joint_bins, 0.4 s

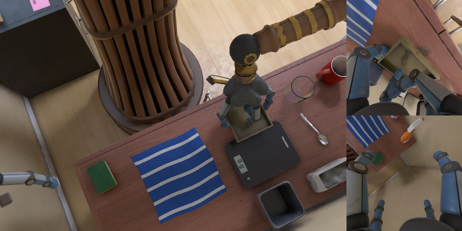R joints 99 75 -69 136 84 -96 112, 484 -485 399, 37 4 -93, 17 -98 3, 195, tips 0 -110 179, 109 0 179, 0 109 179, -109 0 179. L joints 56 76 -131 141 21 -81 100, 473 182 83, 45 0 -89, -89 -1 -45, 0, tips 0 -35 121, 73 1 180, 0 -20 179, -74 1 180. Torso joints 459. Camera 591 -147 1096, -21 10 -97, 42 91 1

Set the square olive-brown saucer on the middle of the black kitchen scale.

128 128 129 128 129 128 128 255 128 128 128 128 128 128 128 128 128 128 128 128 120 141 151 99 158 156 108 0 128 128 128 128 128 128 128 128 128 128 128 128 127
